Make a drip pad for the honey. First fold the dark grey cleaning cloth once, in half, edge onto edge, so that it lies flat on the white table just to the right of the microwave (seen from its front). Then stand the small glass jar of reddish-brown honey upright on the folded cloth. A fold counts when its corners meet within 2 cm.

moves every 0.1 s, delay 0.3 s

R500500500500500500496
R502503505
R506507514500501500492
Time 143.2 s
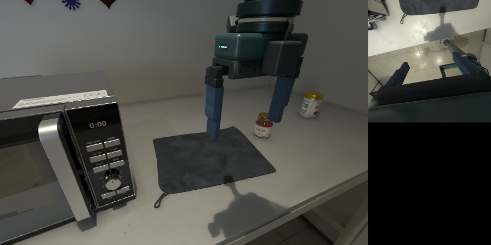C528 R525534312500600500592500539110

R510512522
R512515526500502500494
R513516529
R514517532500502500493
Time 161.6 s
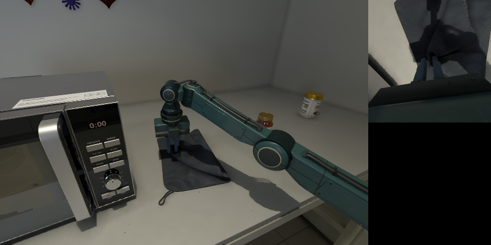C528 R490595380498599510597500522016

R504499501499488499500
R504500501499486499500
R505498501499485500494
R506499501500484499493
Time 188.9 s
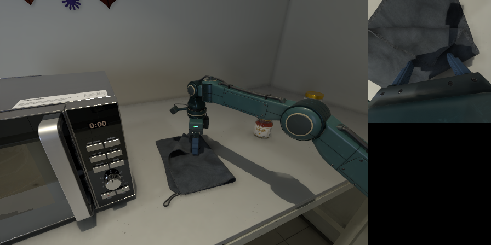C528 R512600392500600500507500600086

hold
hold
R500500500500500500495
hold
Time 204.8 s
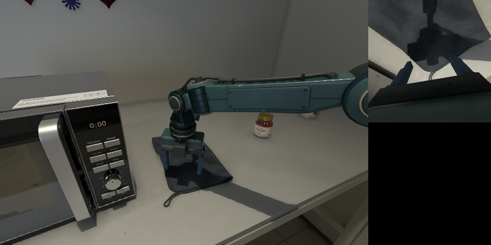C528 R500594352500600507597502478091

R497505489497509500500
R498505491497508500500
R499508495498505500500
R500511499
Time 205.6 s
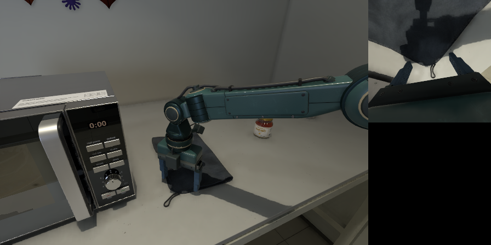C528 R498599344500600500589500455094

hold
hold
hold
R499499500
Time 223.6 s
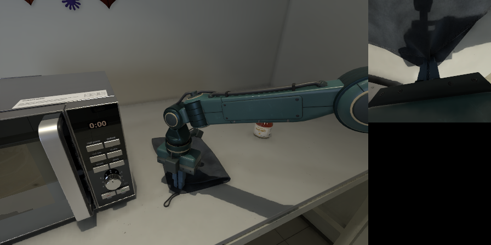C528 R497602344500600500589500455004

R501500498
R501500498
R502500497
R502499497
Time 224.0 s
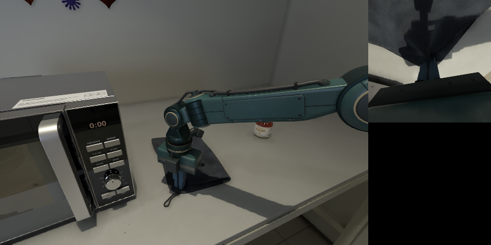C528 R498601344500600500589500455004

R501499497
R501499497
R501500497
R501500497
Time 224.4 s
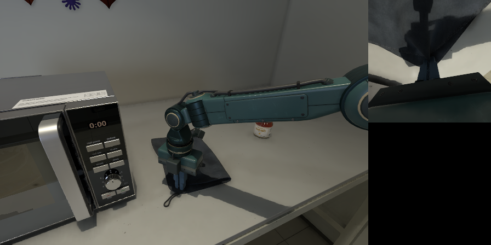C528 R498601343500600500589500455004

hold
hold
hold
R500499500500500500516
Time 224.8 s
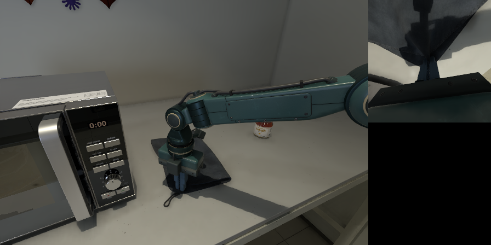C528 R499601342500600500589500455004

R500498500500500500540
R500497500500500500540
R500497500500500500540
R500495500500500500538
R500493500500500500527
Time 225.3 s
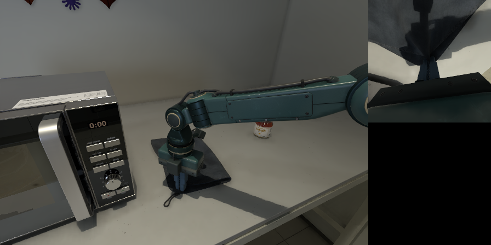C528 R499601341500600500589500455012

R500488500
R501483500500500500533
R504477502500498500500
R507475505500496500505
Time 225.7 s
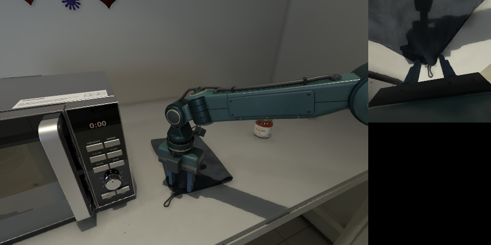C528 R499598341500600500589500455058

R510479508500495500500
R512485508500495500506
R514486510500494500500
R516486511500493500508
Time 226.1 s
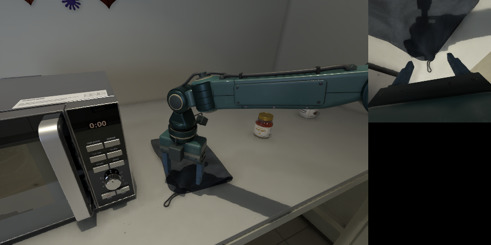C528 R500590343500600500591500458085

R518484513500493500500
R518483512500493500507
R518484512500492500500
R518484512500492500504
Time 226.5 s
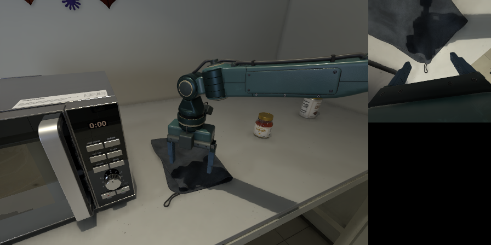C528 R506584347500600500594500466099

R516487511500493499500
R513489509500495499500
R508494506
hold
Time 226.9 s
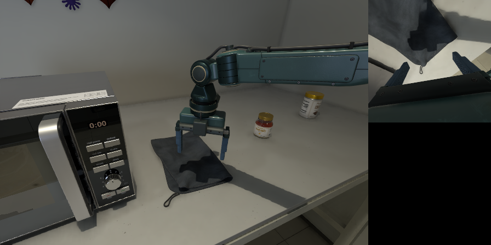C528 R513577352499600500597501476110

R500500500500500500500
hold
hold
R499506500500502500487
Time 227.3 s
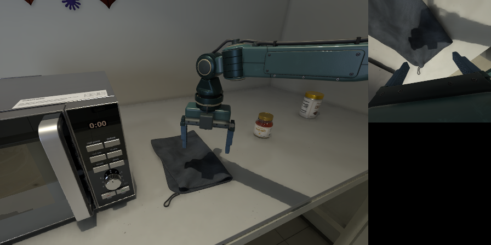C528 R516575354500600500598500479110

R498511500500505500468
R497518501500507500500
R496520501500508500460
R496523501500509500462
R496524500500510500461
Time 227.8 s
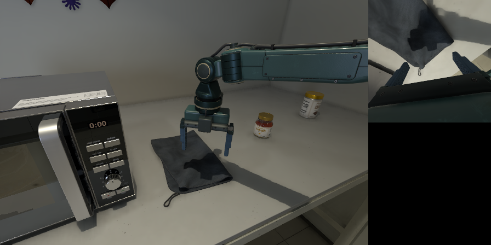C528 R515578354500600500597500475104

R495525500500511500500
R495524500500510500479
R495523500500510500500
R496521500500509500487
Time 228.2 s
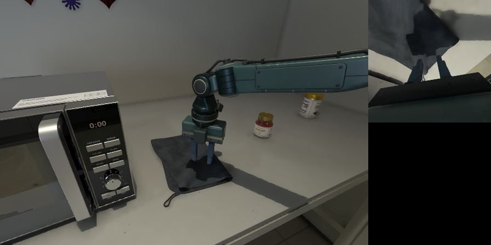C528 R514587354500600500593500463033

R496518500500508500500
R497515500500506500500
R497512500
R497509499
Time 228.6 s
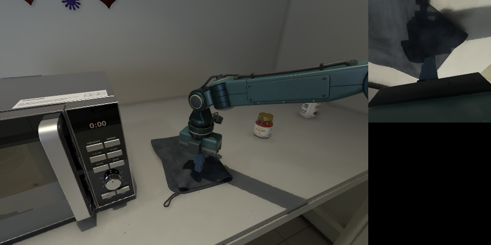C528 R512596354500600500587500451000

R497506498
R497503498
R496501497
R495500496500501500500
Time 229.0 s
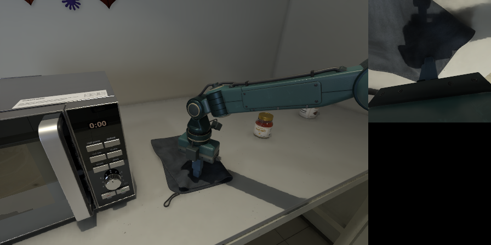C528 R511600354500600500585500448000

R493500494
R492500493
R491500493
R491500492
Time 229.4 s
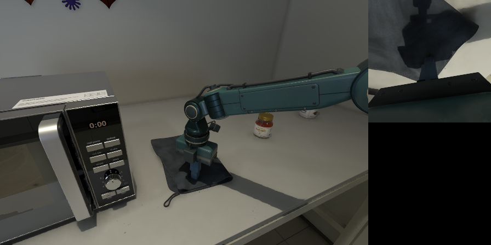C528 R509601352500600500585500447000

R490500491
R490500491
R489500491
R489500490
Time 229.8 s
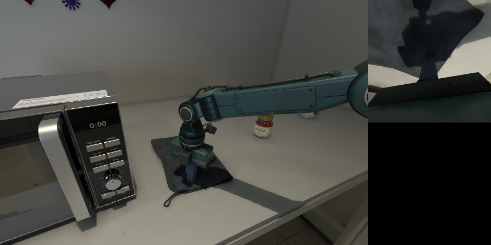C528 R506601349501600500585499447000

R489500490
R489500491
R489500491
R489500491
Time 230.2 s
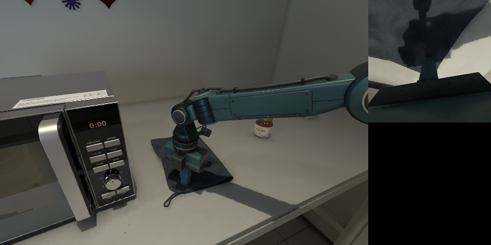C528 R501601345500600500585500447000

R490500492
R490500492
R491500492
R492501492
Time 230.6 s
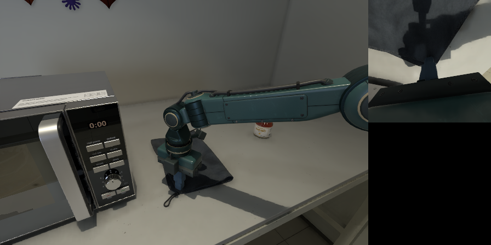C528 R497601342501600500585499447000

R493500494
R494499495
R494496496
R496492496500500500514
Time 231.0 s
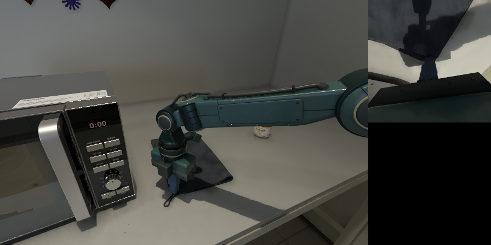C528 R494601339500600500585500447000

R499484499500500501511
R503479502500499501519
R507480506500498500500
R509485507500497499521
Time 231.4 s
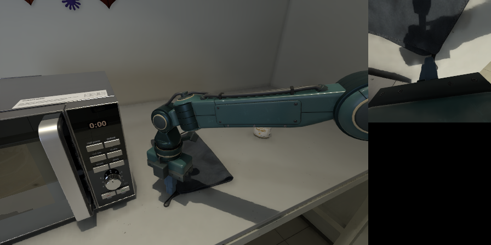C528 R492599337500600500585500447000

R513485509500496500500
R516482511500495500514
R518481513500494500500
R518480514500494500512
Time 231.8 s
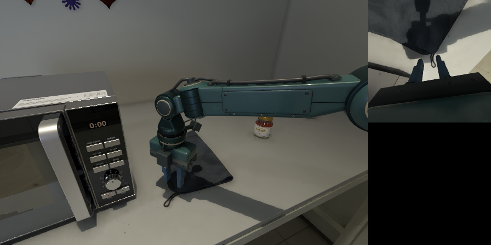C528 R494592339500600500586500450032

R518481513500494500500
R518481512500494500508
R515484510500495500500
R513486509500496500500
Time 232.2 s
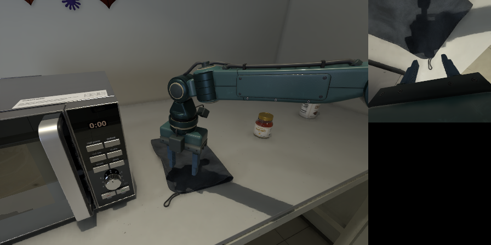C528 R501584344500600500590500456058

R507492505
R503497502
hold
hold
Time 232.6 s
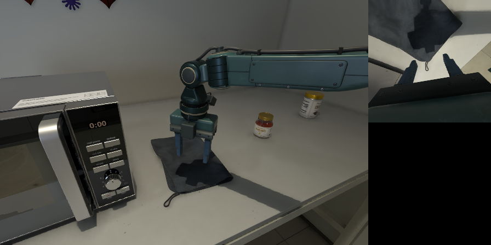C528 R507578348500600500593500463066

R506500503501499499505
R513500506501497499506
R520500509501496500500
R523501511501496500504
R527501513502496500500
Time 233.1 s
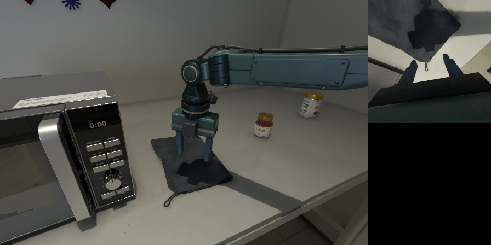C528 R508578349500600500593500463066

R530500514502495500505
R533500515502494500500
R534501516502493499506
R538501518503493499500
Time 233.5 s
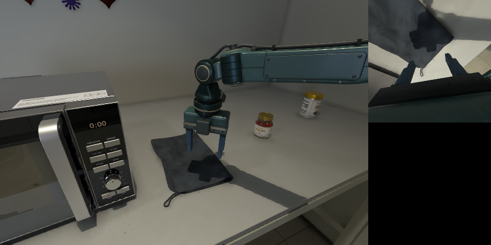C528 R515578352500600502595500468076

R539501520503493500506
R541501521503493500500
R542501522503493499506
R542501523503492499500
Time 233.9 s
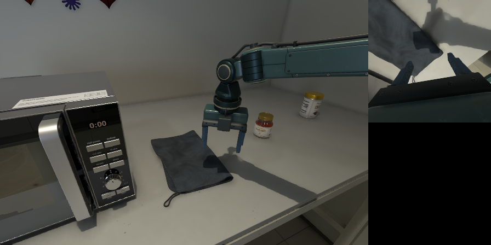C528 R530578359500600505597501477087

R543501524503492499506
R543501523503492500500
R543502522503492500505
R543502523503492499500
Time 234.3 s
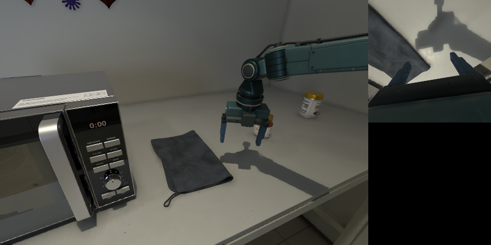C528 R547578368500600509599502487099

R542503524503493499500
R542503525503493499500
R539504524503493500500
R535504524503493500500
